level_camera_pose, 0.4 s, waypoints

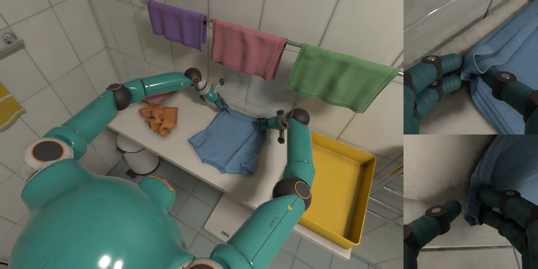R 272 780 646, -18 81 56, -98 -12 -14, 17, tips 0 -18 146, 12 17 146, -12 17 147. L 83 779 763, 57 82 9, 30 -10 -95, 18, tips 0 18 145, 12 -16 147, -12 -16 146. Base. Camera 1667, -2 79 61, 100 2 0
R568695412482581556402488486017t500500500i500500500m500500500 L521695441557582509530490405018t500500500i500500500m500500500 B500500500

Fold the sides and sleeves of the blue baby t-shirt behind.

R572695411491586551400494492022t500498500i500503500m500502500 L519695445548587515536496407023t500503500i500497500m500497500
